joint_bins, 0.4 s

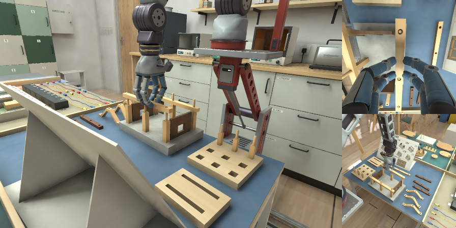R joints 1 50 114 0 16 -2, 663 -4 154, 0 0 -100, 100 1 0, 11, tips 19 -12 145, 18 15 145, -18 14 146, -18 -14 146. Torso joints 571. Base. Camera 1093 470 356, -70 -62 -36, -67 74 3

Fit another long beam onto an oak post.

128 130 128 128 127 128 0 128 128 128 128 128 128 128 128 128 128 128 128 128 128 128 128
